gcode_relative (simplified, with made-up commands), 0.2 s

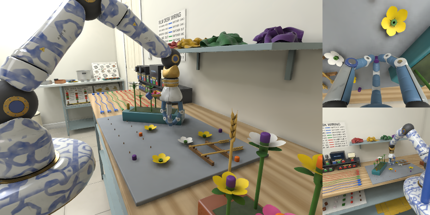R 543 98 54, -1 0 -100, 61 79 -1, 9, tips 0 -12 146, 11 6 146, -10 6 146. Base. Camera 222 -549 323, 38 88 -28, 92 -40 -3

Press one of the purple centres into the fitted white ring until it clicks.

G91 G1 X-10.5 Y9.4 Z42.7 A0.0 B-0.1 C-1.6 S0.0
